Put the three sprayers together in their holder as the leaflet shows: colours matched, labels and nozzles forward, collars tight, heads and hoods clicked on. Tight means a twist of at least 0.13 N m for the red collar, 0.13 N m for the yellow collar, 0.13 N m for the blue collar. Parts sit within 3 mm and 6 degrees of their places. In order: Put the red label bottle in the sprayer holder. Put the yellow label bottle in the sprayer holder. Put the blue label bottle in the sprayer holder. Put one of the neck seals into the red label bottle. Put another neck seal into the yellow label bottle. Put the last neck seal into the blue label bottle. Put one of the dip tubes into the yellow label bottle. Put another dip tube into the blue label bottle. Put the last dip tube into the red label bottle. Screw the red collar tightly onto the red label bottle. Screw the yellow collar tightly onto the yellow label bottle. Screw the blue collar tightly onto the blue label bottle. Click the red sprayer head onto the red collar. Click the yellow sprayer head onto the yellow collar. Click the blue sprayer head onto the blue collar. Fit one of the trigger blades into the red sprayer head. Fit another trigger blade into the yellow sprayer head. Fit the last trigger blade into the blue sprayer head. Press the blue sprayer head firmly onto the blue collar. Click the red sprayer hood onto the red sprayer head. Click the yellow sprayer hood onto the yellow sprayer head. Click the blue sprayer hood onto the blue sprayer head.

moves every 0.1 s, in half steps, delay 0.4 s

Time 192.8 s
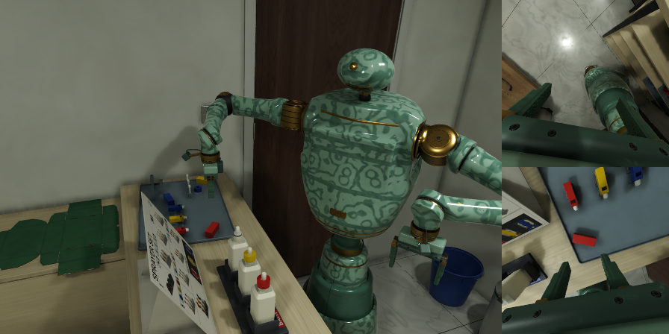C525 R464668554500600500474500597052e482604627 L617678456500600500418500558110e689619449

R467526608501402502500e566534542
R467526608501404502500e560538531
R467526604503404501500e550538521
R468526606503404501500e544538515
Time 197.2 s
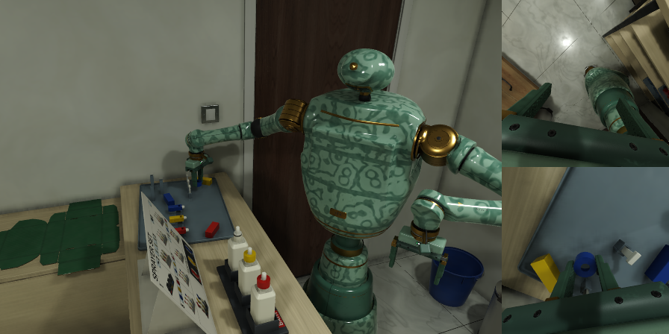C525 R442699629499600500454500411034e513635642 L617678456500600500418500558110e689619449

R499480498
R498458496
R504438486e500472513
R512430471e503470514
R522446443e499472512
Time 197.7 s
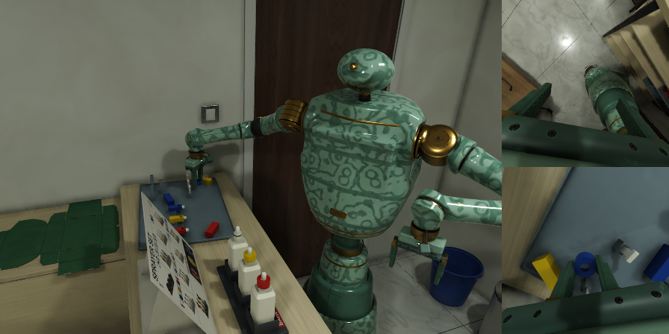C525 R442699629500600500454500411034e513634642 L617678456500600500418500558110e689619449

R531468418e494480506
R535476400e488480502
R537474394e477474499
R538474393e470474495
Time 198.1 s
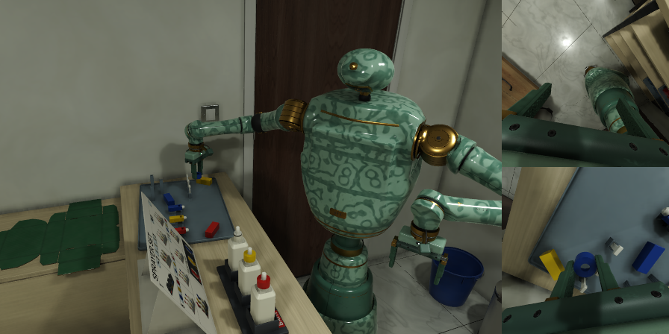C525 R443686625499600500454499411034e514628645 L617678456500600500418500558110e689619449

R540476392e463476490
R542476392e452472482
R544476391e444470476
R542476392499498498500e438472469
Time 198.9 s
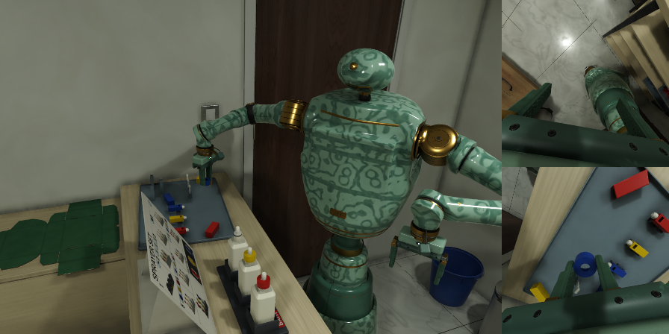C525 R459675582499600501454500411034e499617640 L617678456500600500418500558110e689619449

R539476391497456499500
R540476392499452498500
R539474395500450500500
R538474393498450501500
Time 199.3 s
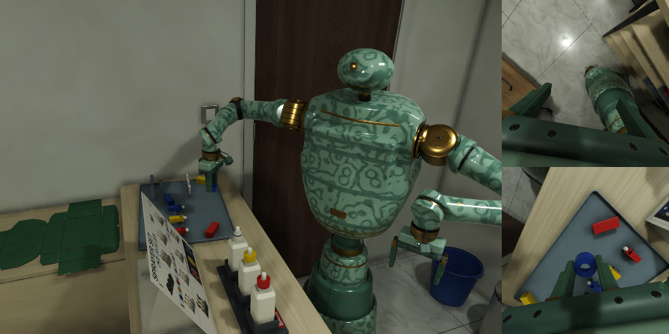C525 R467670559500600501467501406034e482607627 L617678456500600500418500558110e689619449

R537474392497448499500
R538476393497450499500
R537474392497450499500
R537476392499450498500
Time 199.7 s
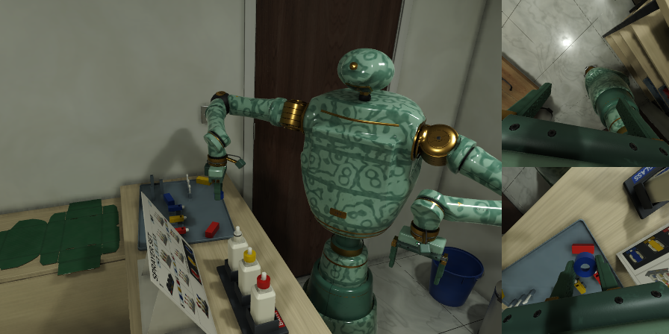C525 R476665537499600501502501400034e469596604 L617678456500600500418500558110e689619449

R539478391499450498500
R537478399498454501500e511476392
R532480411498458501500
R525492432497468499500
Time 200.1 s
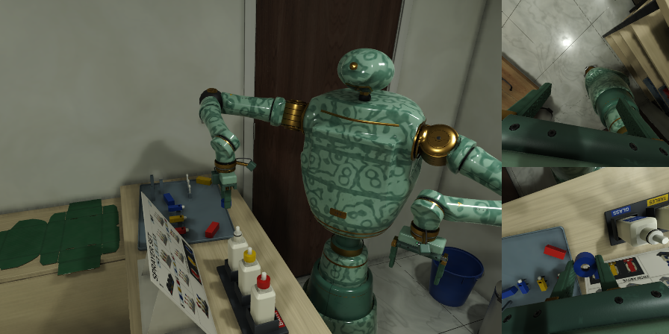C525 R484660515500600500537501407034e465589579 L617678456500600500418500558110e689619449

R517504455497478499500
R507514478
R502518492
R501512497
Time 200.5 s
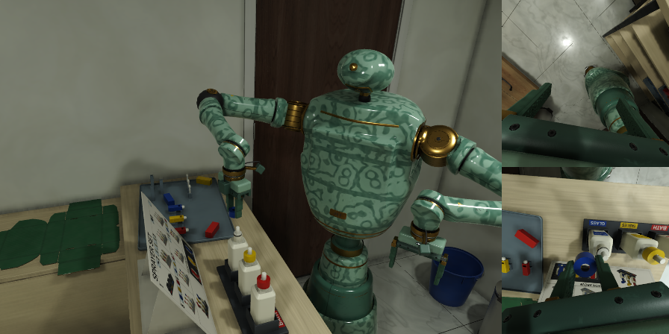C525 R491656495500600501565501424034e467586560 L617678456500600500418500558110e689619449

R500504500
hold
hold
R499512498
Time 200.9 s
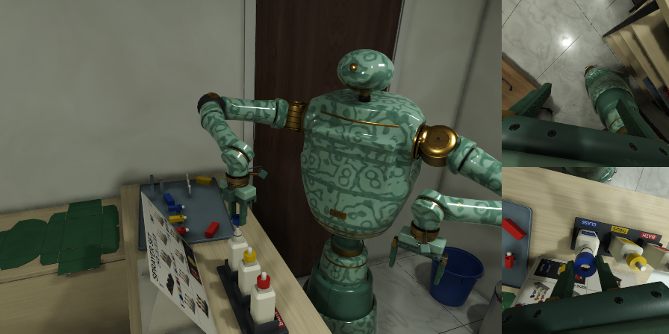C525 R493659490500600500570500428034e468588556 L617678456500600500418500558110e689619449

R500522496
R500524496
R499516498
R498508501
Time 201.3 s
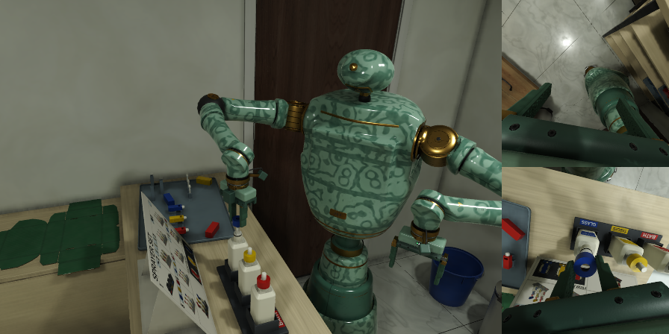C525 R493660490500600500570500428034e468589556 L617678456500600500418500558110e689619449

hold
hold
hold
R503506501
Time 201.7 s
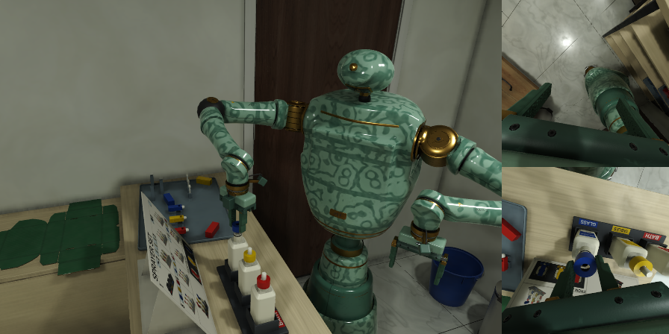C525 R493664490500600500570500428034e468591555 L617678456500600500418500558110e689619449

R503512501
R503514501
R500510500500494500500
R500506500500472500500
R500504500500450500500
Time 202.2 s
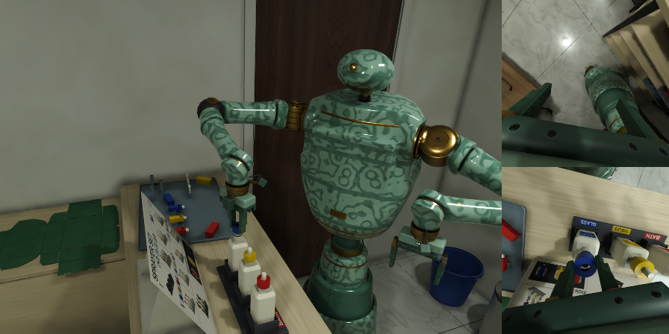C525 R493666490500600500570500428034e468592555 L617678456500600500418500558110e689619449

R500504500498438501500
R500504500500434500500
R502502499500434500500e500508500
R503502501500434500500
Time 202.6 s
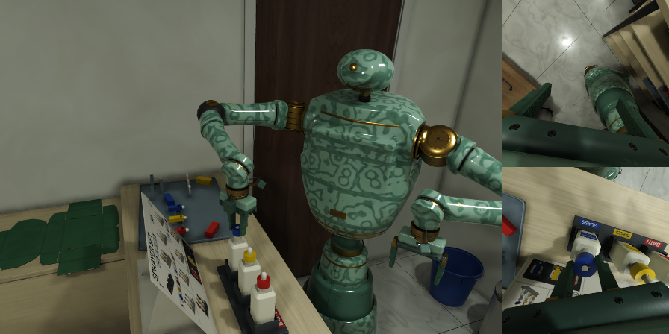C525 R493667489500600500582500442034e467594555 L617678456500600500418500558110e689619449

R503504501500434500500
R501506502500436500500
R500504500500436500500
R501506502500440500500
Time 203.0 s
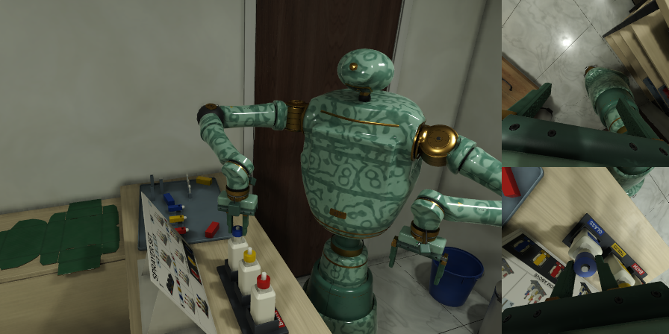C525 R493668489500600500599500487034e467597555 L617678456500600500418500558110e689618449

R500506500500462500500
R500506500499486498500
R500506500499498498500
hold
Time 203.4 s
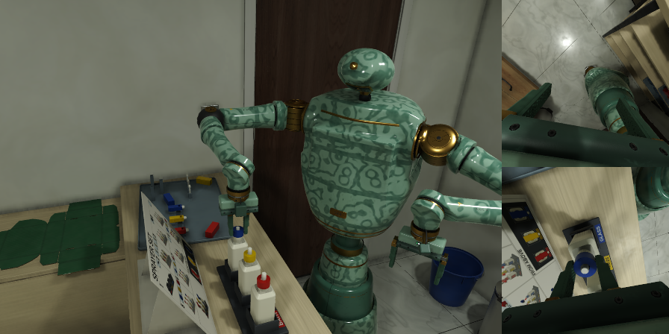C525 R493669490499600500594500533034e467600555 L617678456500600500418500558110e689619449

hold
R500500500
R500494500
R500488500
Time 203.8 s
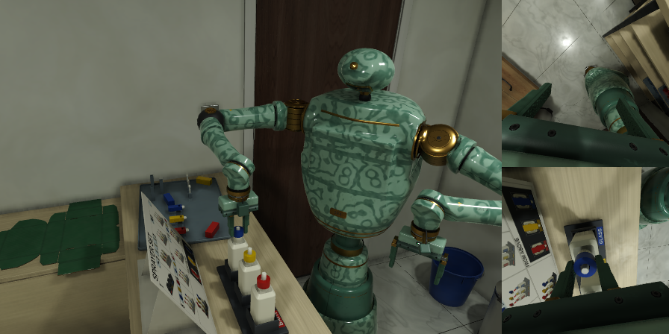C525 R493669490500600499592501539034e467601556 L617678456500600500418500558110e689619449

R501488502
R501492502
hold
hold
hold
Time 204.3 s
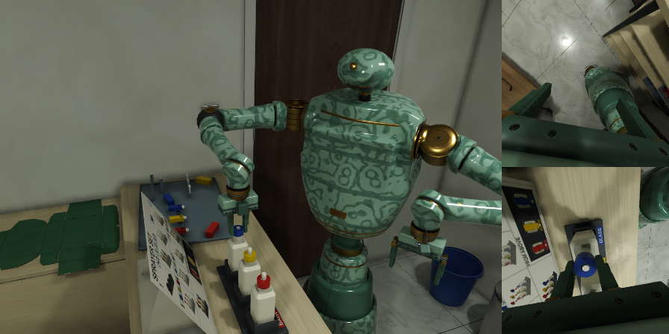C525 R493667490500600499592500539034e467600556 L617678456500600500418500558110e689619449

R501500502
R501502502500506500500
R498504501500542500500
R498502501500580500500e501480497
R500500500500598500500
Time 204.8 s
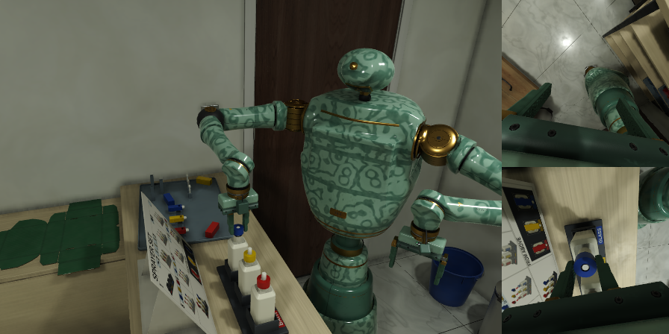C525 R493667490500600500592500539034e467599556 L617678456500600500418500558110e689619449

R501502502500590500500
R501502502500538500500
R501502502500480500500
R500504500500450500500
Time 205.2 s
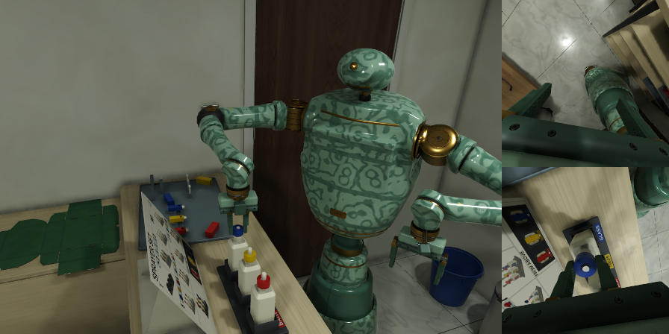C525 R493667490500600500600500501034e467597556 L617678456500600500418500558110e689619449

R500504500500446500500
R500504500500446500500
R500502500500444500500
R501504502500444500500
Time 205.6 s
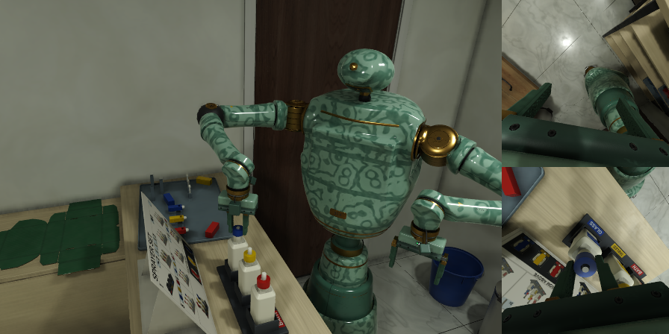C525 R493668490500600500599500486034e467597556 L617678456500600500418500558110e689619449

R501504502500448500500e499506503
R501502502500468500500
hold
hold
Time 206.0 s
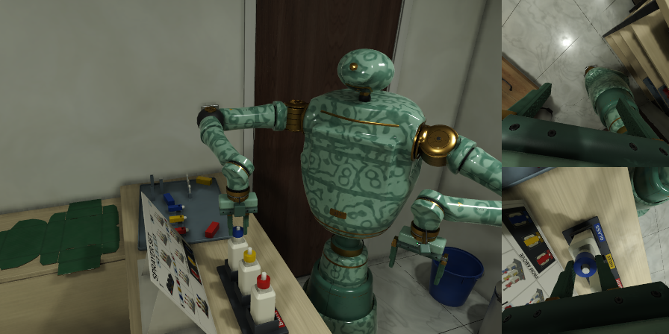C525 R493669490500600500596500526034e467601556 L617678456500600500418500558110e689619449

R500502500
R500506500500508500500
R500506500500546500500
R500502500500588500500
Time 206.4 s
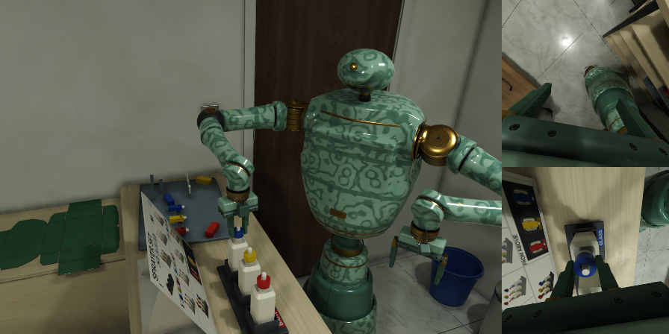C525 R493669490500600500590500545034e467601556 L617678456500600500418500558110e689619449

R500500500500608500500
R498500501500614500500
R498500501500612500500e503474494
R501500502500612500500
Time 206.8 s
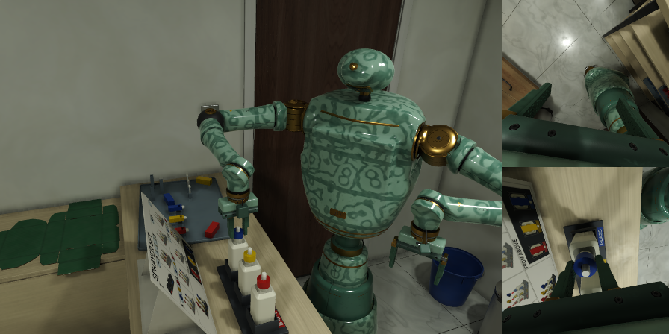C525 R493670490500600500597500524034e467600555 L617678456500600500418500558110e689619449

R501500502501614502500
R501500502501612502500
R501500502500614500500
R501500502500614500500e505474493
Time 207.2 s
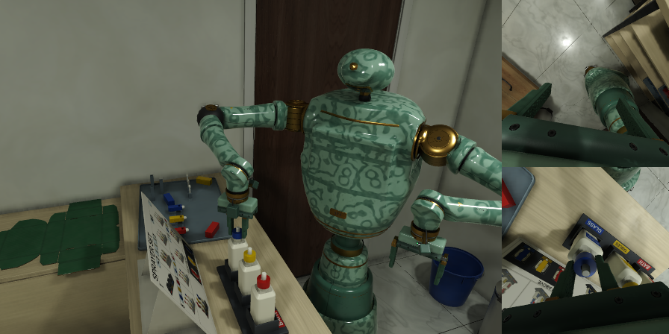C525 R493670490500600500583500445034e468595555 L617678456500600500418500558110e689619449

R501500502500614500500
R501500502500612500500
R501500502500614500500
R501500502500614500500e509472491
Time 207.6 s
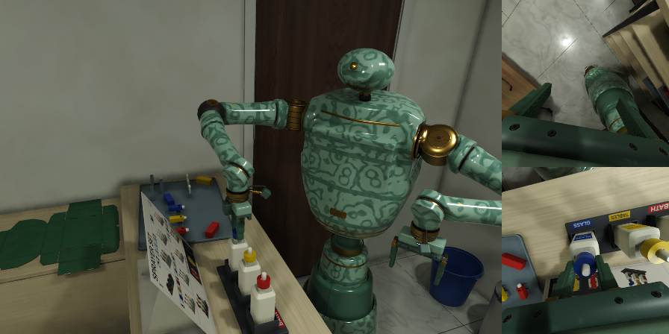C525 R493670490500600500516500401034e468590554 L617678456500600500418500558110e689619449

R501500502500612500500e507480492
R501500502500614500500e503494496
R500500500499614498500e500500500
R500500500499612498500e500500500
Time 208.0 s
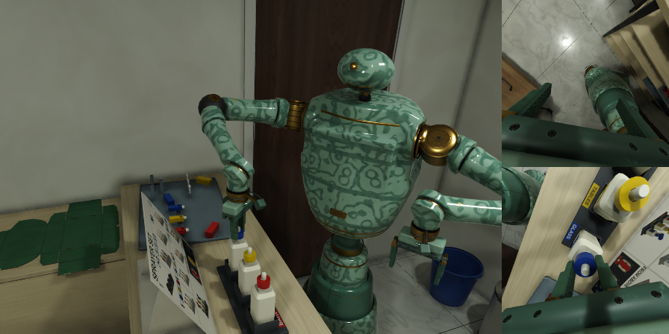C525 R493671490499600500430499429034e470585552 L617678456500600500418500558110e689619449

R502500499500614500500e501500497
R502500499500614500500e501500497
R501500497499614498500e500500500
R501500497497614499500e500500500
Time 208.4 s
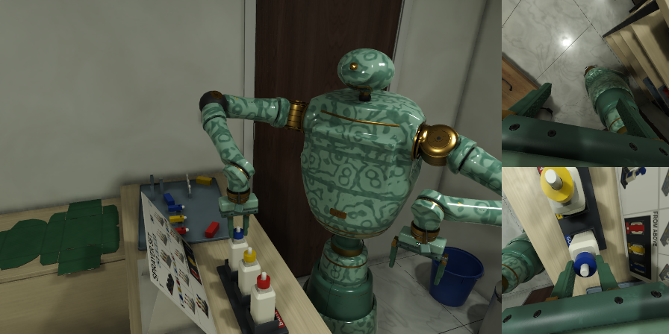C525 R492671490500600500400500493034e470584551 L617678456500600500418500558110e689619449

R502500499498612501500e500500500
R501500497498614501500e500500500
R502500499499614498500
R500500500499614498500
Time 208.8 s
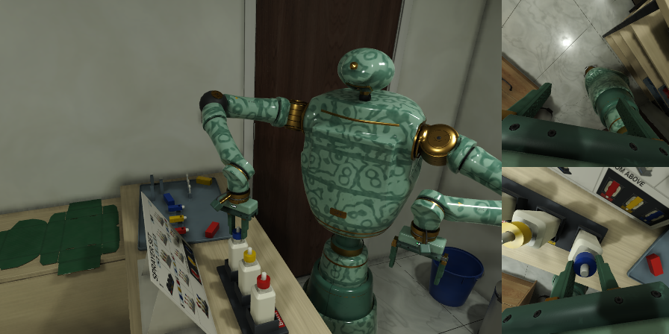C525 R493671490500600501427500569034e471584551 L617678456500600500418500558110e689619449

R500500500497612499500
R500500500498604501500
R500500500500566500500
hold
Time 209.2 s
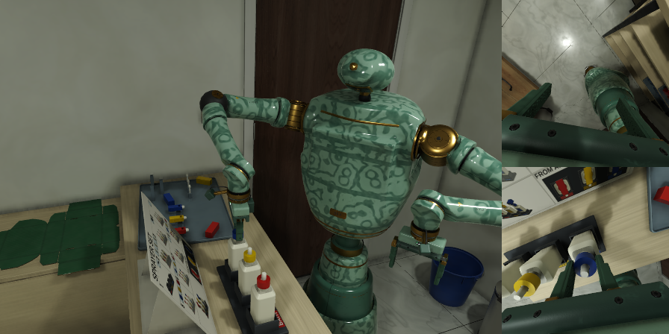C525 R493671490500600500503500600034e471582550 L617678456500600500418500558110e689619449

R500500500498504501500
hold
hold
R500500500500500500516
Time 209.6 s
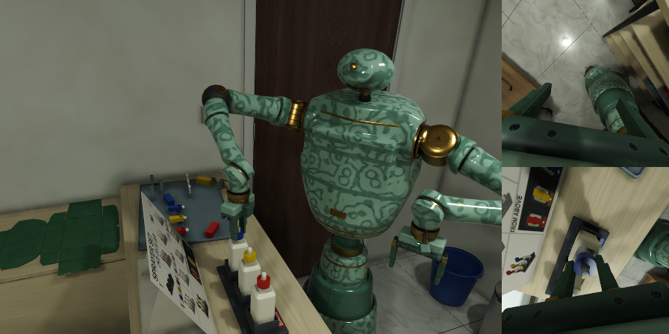C525 R493671490500600500559500581034e473578548 L617678456500600500418500558110e689619449

hold
R500500500
hold
R500500500500494500500
